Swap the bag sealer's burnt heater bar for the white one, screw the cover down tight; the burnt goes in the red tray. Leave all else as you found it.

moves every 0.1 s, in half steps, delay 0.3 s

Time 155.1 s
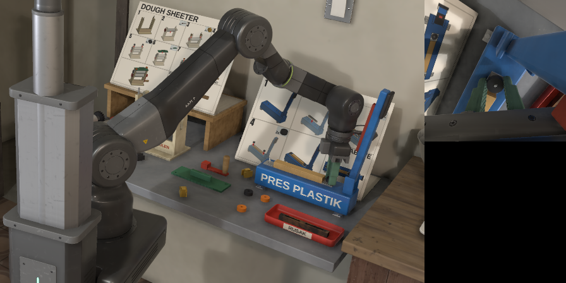C526 R604712639500600500504500400025e529606612

R497498497500600500500
R499498496500604500500
R499498496500604500500
R499498496500598500515
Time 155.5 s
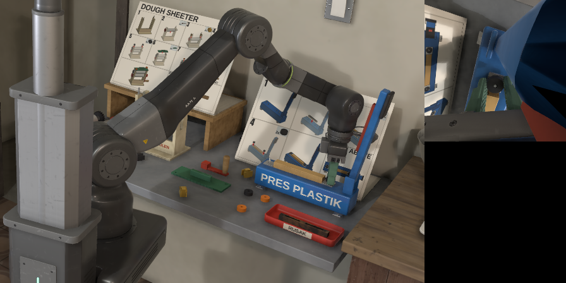C526 R604712639500600500474500404025e529606612

R498498499500564500507
R499496498500528500500
hold
R498498499
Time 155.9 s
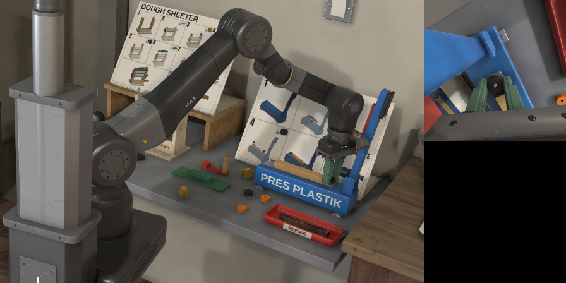C526 R604713639500600500412500453025e529606612

hold
hold
hold
hold
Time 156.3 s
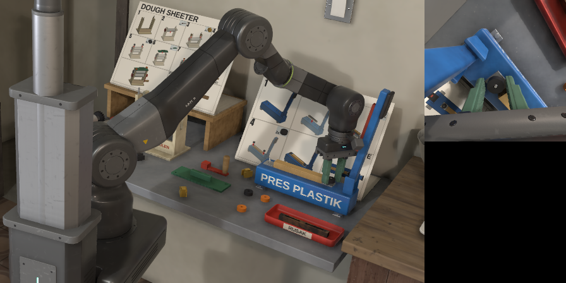C526 R604712639500600500409500459032e529606612

R498498499500458500500
R498498499500414500500
R498498499500400500500
R498498501500398500500
R498498501500398500500
R498498499500406500481
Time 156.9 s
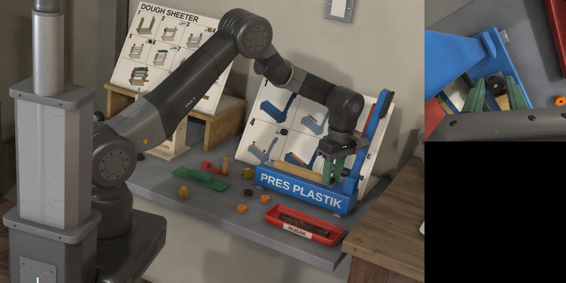C526 R604712639500600500433500426032e529606612

R498498499500438500500
R498498499502474499500
hold
R498498499500506500500
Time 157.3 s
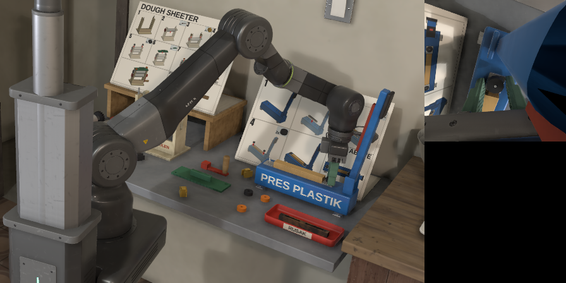C526 R604712639500600500498500400032e529606613

R498498499500544500500
R497496497500582500500
R497498497500598500500
R498498499500602500500
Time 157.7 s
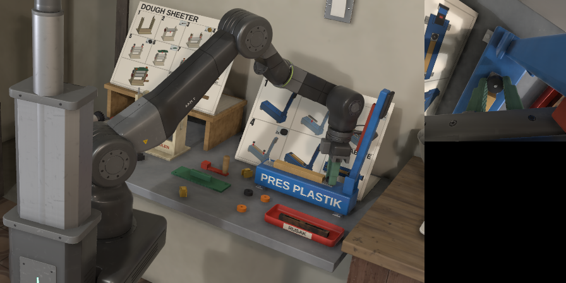C526 R604712639500600500502500400023e529606613

R498498499500602500500
R498498499500594500515
R498498499500560500509
R498498499500526500500
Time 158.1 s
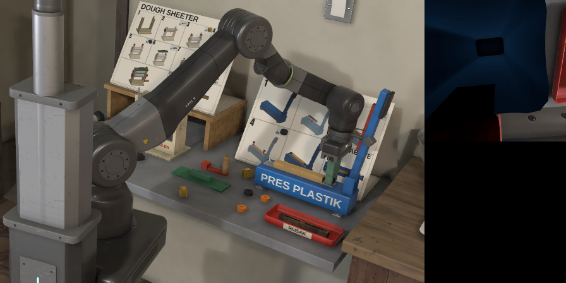C526 R604712639500600500431500428023e529606612

hold
R498498499499494498500
R498498499499456498500
R498498499500418500500
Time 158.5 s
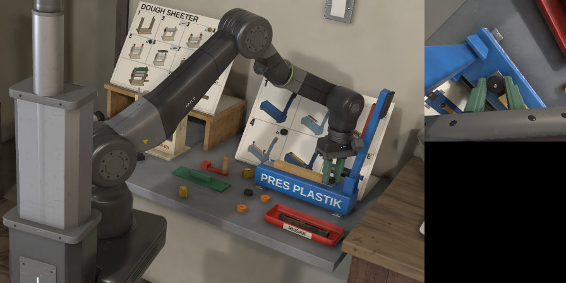C526 R604713639500600500409500458038e529606612

R498498499500402500500
R498498501500400500500
R498496501500398500500
R498498499500404500481
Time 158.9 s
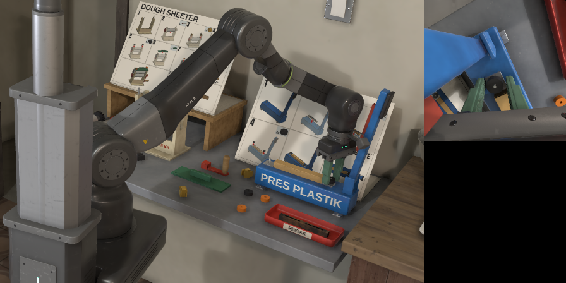C526 R604713639500600500427500432032e529606612

R498498499500438500500
R498498499500476500500
R498498499500494500500
R498498499500506500500
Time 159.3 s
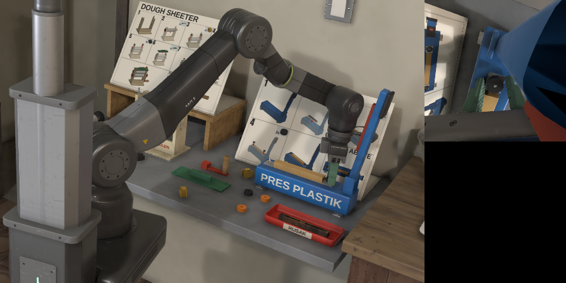C526 R604713639500600500499500400032e529606612

R498498499500544500500
R497498497500582500500
R497498497500598500500
R497498497500602500500
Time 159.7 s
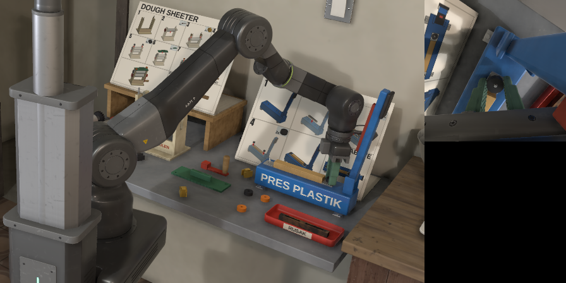C526 R604713639500600500498500400025e529606613

R497498497500602500500
R497498497500594500514
R497498497500562500507
R497498497500526500500
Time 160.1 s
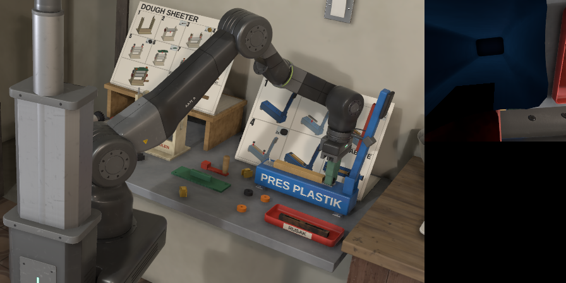C526 R604713639500600500438500421025e529606612

hold
R498498501500494500500
R498498501500458500500
R498498501500418500500
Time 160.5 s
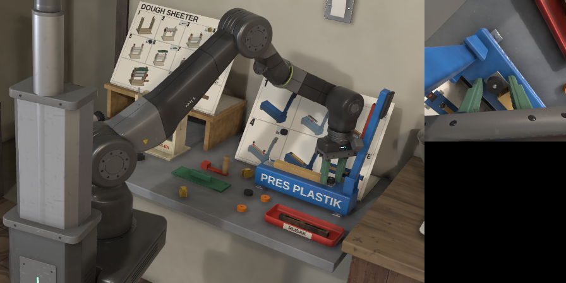C526 R604713639500600500409500458039e529606612

R498496499500402500500
R498498499500400500500
R498498499500398500500
R498498499500404500481
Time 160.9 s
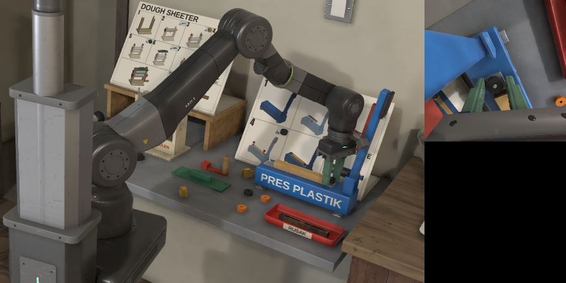C526 R604713639500600500433500425032e529606612

R498498499500438500500
R498498499500476500500
R499498498500494500500
R499498496500506500500
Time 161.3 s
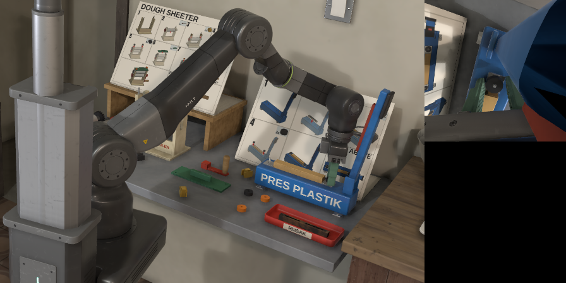C526 R604713639500600500498500400032e529606612

R499498496500542500500
R497498497500582500500
R497498497500600500500
R497498497500604500500
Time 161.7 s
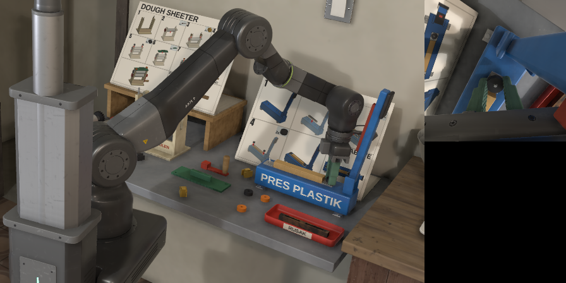C526 R604713639500600500502500400023e529606613

R497498497500604500500
R498498499500598500514
R499498498498564501509
R499498498500526500500
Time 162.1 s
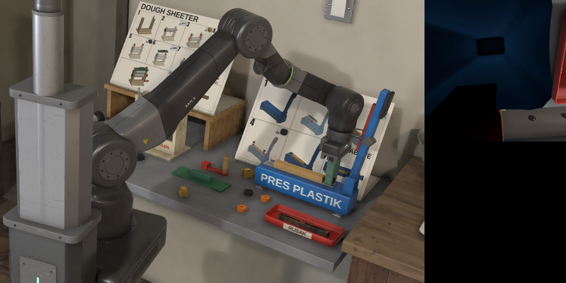C526 R604713639500600500439500421023e529606612

R498498499500508500500
R498496499500496500500
R498498499500456500500
R498498499500418500500
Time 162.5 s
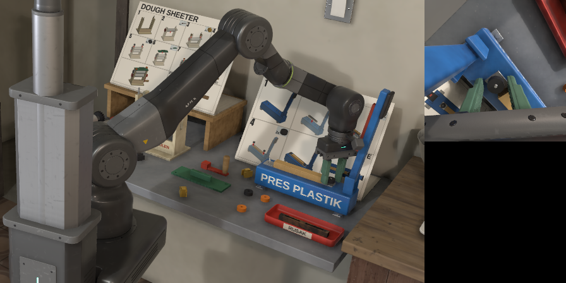C526 R604713639500600500409500459032e529606612

R498498499500402500500
R498498501500400500500
R498498501500398500500
R498498499500404500481
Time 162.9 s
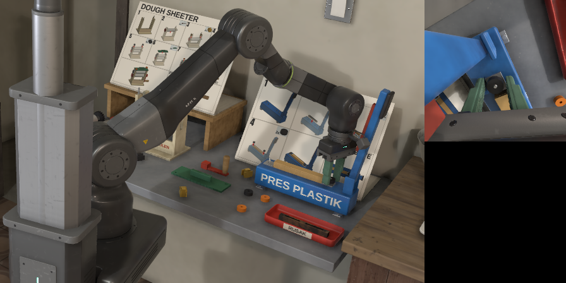C526 R604713639500600500433500426032e529606612

R498496499502438499500
R496496499502476499500
R497498497500494500500
R496498499500506500500
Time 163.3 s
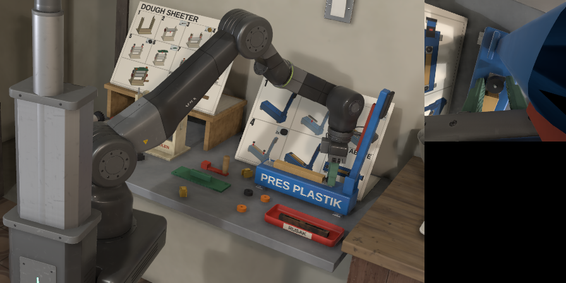C526 R604713639500600500499500400032e529606612

R496498499500544500500
R496498499500582500500
R498498499500598500500
R498498499500602500500
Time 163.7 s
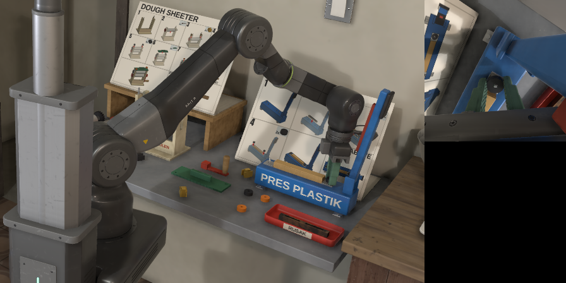C526 R605713639500600501498501400025e529606612

R498498499498604501500
R498498499498596501515
R498498499500562500507
R498498499500526500500
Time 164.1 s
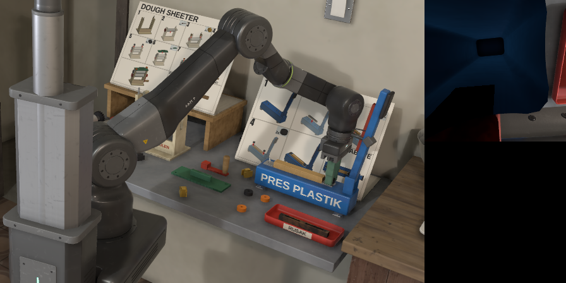C526 R604713639501600500431500427025e529606612

hold
hold
hold
hold
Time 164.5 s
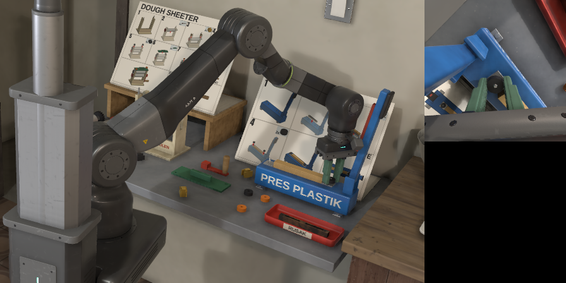C526 R604713639501600500409500459025e529606612

hold
hold
R498496499
hold
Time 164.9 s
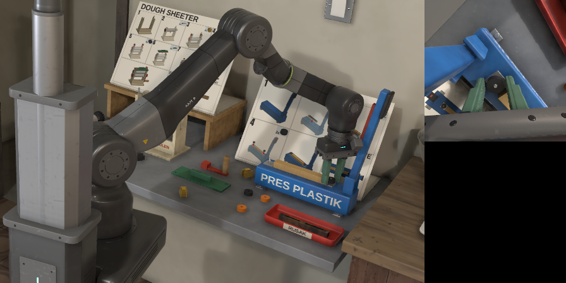C526 R604713639500600500409500459032e529606612

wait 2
R498498499500458500500
R498498499500414500500
R498498499500400500500
R498498499500398500500
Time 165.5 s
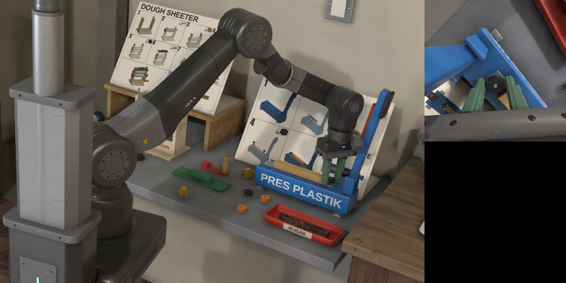C526 R604712639500600500411500455032e529606612

R498500499500398500500
R498500499500406500481
R498498499500438500500
R498498501500474500500
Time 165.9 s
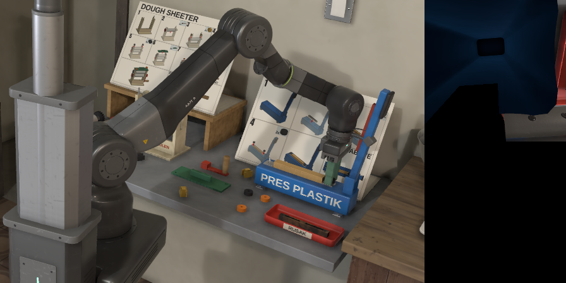C526 R604712639500600500457500410032e529606612

hold
R498498499500506500500
R497498497500544500500
R497498497500582500500
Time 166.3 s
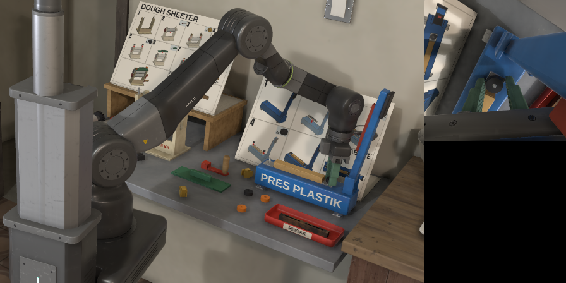C526 R604713639500600500504500400028e529606612

R497498497500598500500
R498498499500602500500
R498498499500604500500
R498498499500596500515
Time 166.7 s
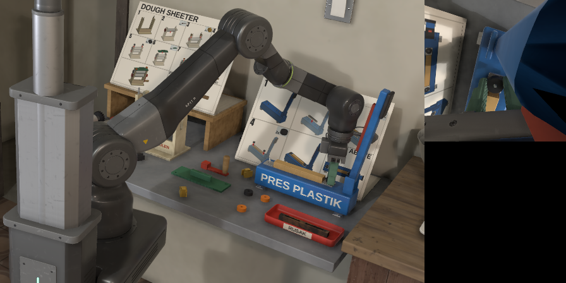C526 R604713639500600500473500404023e529606613

R498498499500562500509
R498498499500526500500
hold
R498498499500492500500
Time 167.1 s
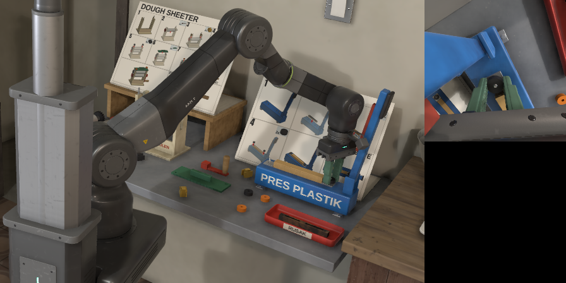C526 R604713639500600500414500449023e529606612

R498496499500456500500
R498496499499420498500
R498498499499402498500
R498498499500398500500
